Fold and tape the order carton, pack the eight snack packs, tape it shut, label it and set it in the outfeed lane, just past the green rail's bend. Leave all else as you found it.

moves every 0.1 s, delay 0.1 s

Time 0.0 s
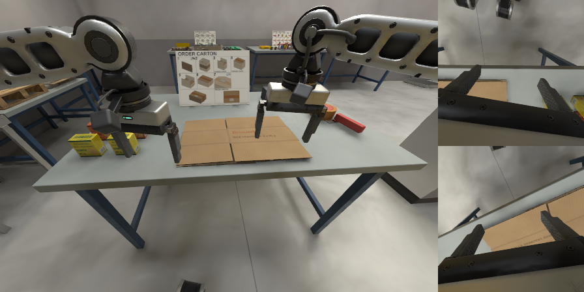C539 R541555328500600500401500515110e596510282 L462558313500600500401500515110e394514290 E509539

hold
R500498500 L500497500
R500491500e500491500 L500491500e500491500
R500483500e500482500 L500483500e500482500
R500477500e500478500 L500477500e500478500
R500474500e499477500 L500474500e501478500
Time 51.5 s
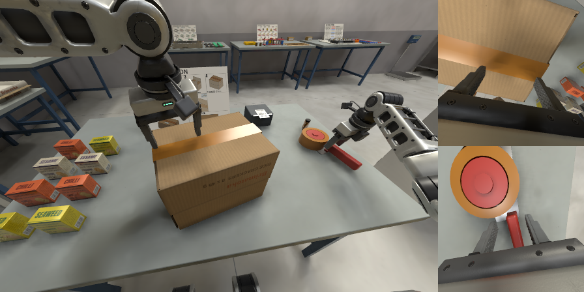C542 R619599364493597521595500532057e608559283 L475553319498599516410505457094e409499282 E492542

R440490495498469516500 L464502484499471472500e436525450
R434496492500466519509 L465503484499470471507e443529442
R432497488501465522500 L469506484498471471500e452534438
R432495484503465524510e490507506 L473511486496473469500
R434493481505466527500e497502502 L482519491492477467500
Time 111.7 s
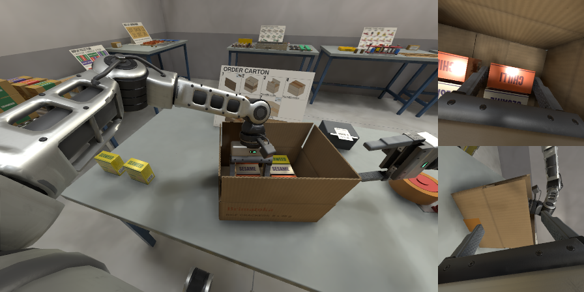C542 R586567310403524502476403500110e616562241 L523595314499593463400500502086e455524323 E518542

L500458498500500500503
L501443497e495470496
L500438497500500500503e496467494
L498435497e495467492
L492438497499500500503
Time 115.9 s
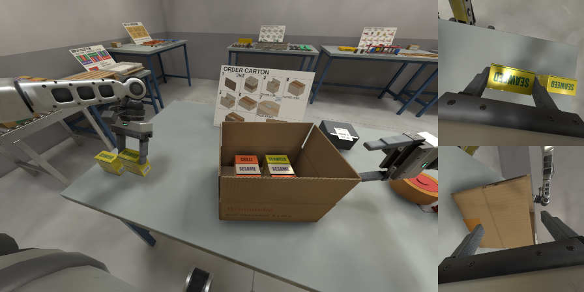C542 R586567310403524502476403500110e616562241 L431582330484589456406500535074e394525300 E518542

L532449483497494501500e508482506
L544459476497492501500e513483510
L551466472497491501500e516485512
L553469471497490501500e520484514
L554471471496490500500e523482514
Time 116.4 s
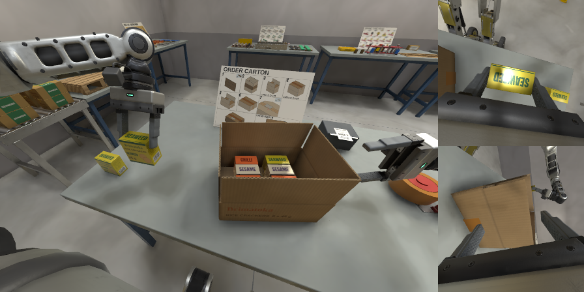C542 R585568310403524502476403500110e616562241 L452558318488587451403500523074e399516303 E518542

L555471471496490500500e526480514
L556472472497490500500e530480514
L558473474497491500500e534479514
L561479479497493500500e541481515
L564486485498495499500e549483515
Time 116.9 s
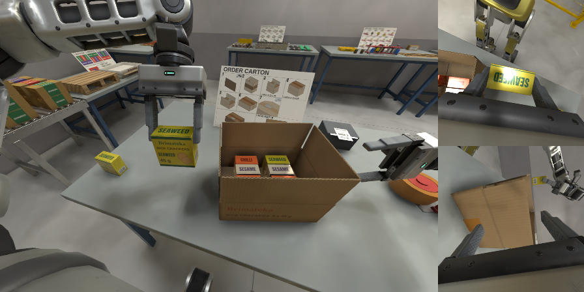C542 R586568310403524502476403500110e616562241 L482543304496584445400499506074e414506310 E518542

L566493492499497499500e555488514
L567497496e561493512
L568500498e564495507
L568501499e565498502
L568502499500499499500e568502497
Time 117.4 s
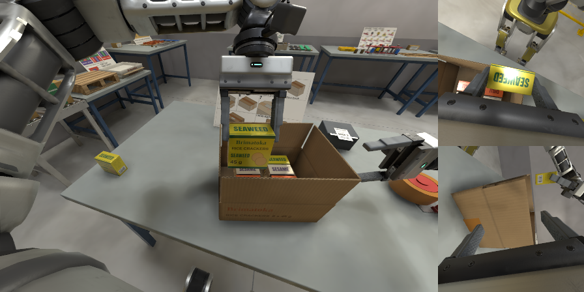C542 R585568310403524502476403500110e616562241 L518540300498583444400499503074e445499317 E518542

L567505499e566507491
L560520499e559515490
L549537499e548523492
L529553500e528531500
L512563501e509539508
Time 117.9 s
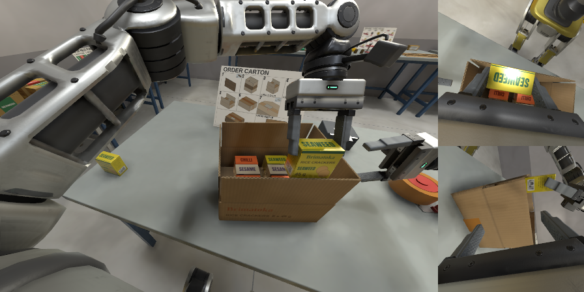C542 R585568310403524502476403500110e616562241 L548551299498583444400500503074e477505313 E518542

L503567501e502541510
L501566501e502536506
L500561501e504530502
L500553503e505527500
L500539505
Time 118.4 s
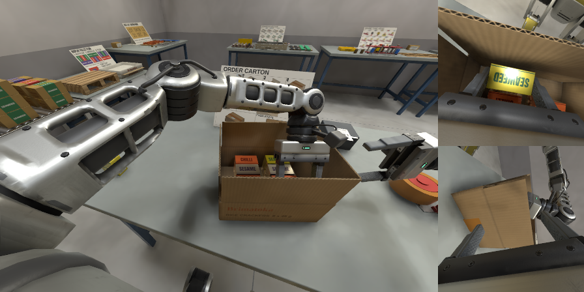C542 R585567310403524502476403500110e616562241 L550582299499583444400500503074e481524316 E518542

L500526505500500500512
L500513504
L500504502
hold
hold
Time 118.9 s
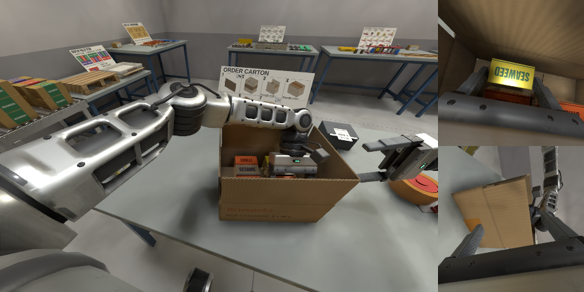C542 R586568310403524502476403500110e616562241 L550596301499583444400500503086e483533315 E518542

L500479499
L500457497
L500443497e494467501
L500437497500500500503e495464498
L498434497e495464496
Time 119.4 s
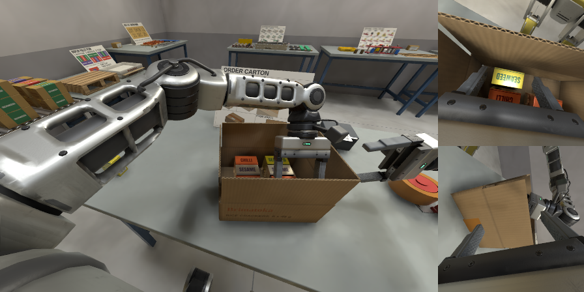C542 R586568310403524502476403500110e616562241 L550577301499583444400500502087e481524316 E518542

L491437497500500501503e490468497
L471452499e470473505
L451471500e449479511
L438487501499500500500
L434496501499500500504
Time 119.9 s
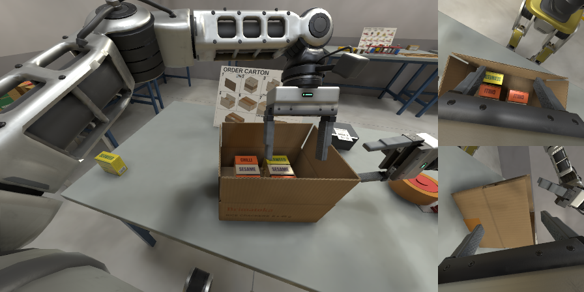C542 R586568310403524502476403500110e616562241 L535551300499583445400500502092e468507317 E518542

L433500502
L432501502e434501497
L432502501e435501490
L432502502499501500503
L433504506500502501500
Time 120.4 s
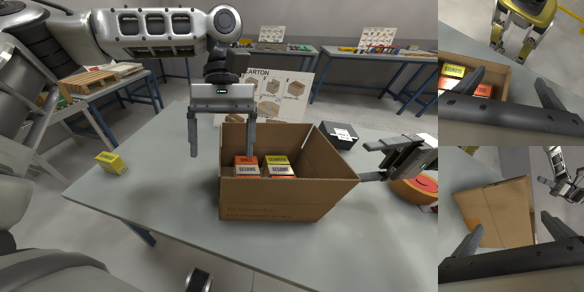C542 R586568310403524502476403500110e616562241 L498551300500583445400501502099e431507318 E518542

L434508510500502501500
L436514516501504501500
L438519522501506500500e462515478
L440521526501507500500
L440522528502507501500
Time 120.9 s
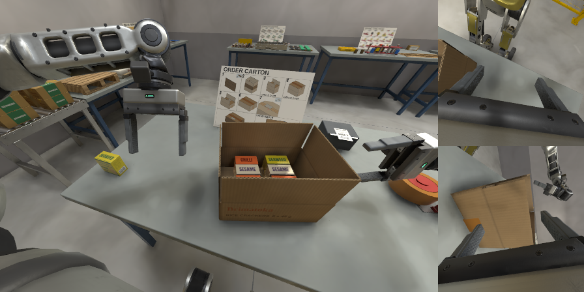C542 R586568310403524502476403500110e616562241 L464556309496584446400501508099e403515307 E518542

L441524529502507501500
L441523529502507500500
L440523528503507500500e484505483
L440523528503507501500e488502486
L441523529503507501500e492502490
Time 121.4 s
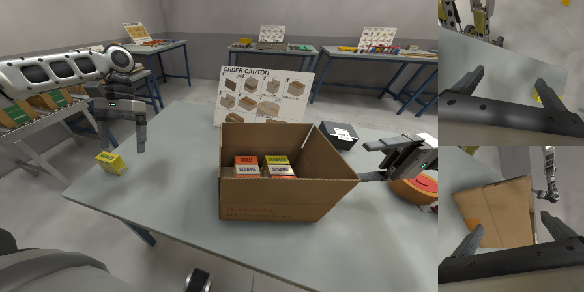C542 R586568310403524502476403500110e616562241 L432568324491586451402501520099e392522297 E518542

L441524529502507500500
L440523529502507500500
L443522526502506501500
L464514516502504501500
L487506506
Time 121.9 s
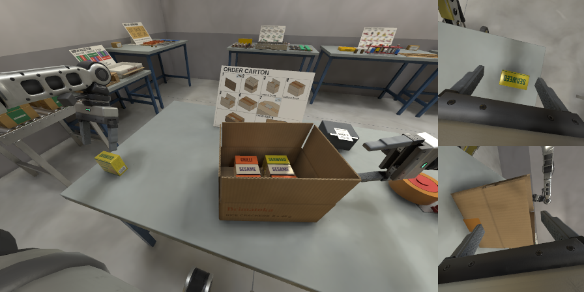C542 R586567310403524502476403500110e616562241 L402579338486588455405501531099e389524294 E518542

hold
L499501500
hold
hold
L500523500500501500500
L500545500500502500491
